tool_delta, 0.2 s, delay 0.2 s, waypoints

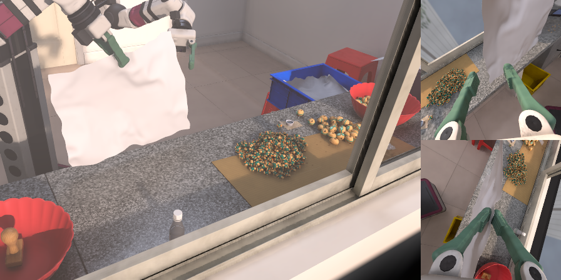R -187 383 891, 52 83 20, 64 -22 -74, 1. L -55 467 1098, 3 41 -91, -100 0 -4, 50. Camera 1433, 4 56 83, 100 -8 0

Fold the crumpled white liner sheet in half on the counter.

R500500500500500499499 L500500500
